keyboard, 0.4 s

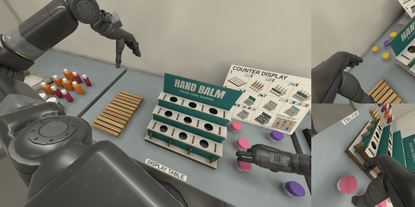R 392 529 145, 11 96 27, -93 0 38, 66, tips 15 6 125, 23 87 126, 6 87 125, -10 41 66, -21 39 60. L -114 258 474, 1 100 0, -61 1 -79, 96, tips 15 12 123, 21 -106 124, 4 -106 125, -13 -107 122, -28 -104 102. Base. Head 38 49. Camera 1474, 0 75 66, 100 0 0

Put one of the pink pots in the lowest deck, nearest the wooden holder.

R> d1 f6
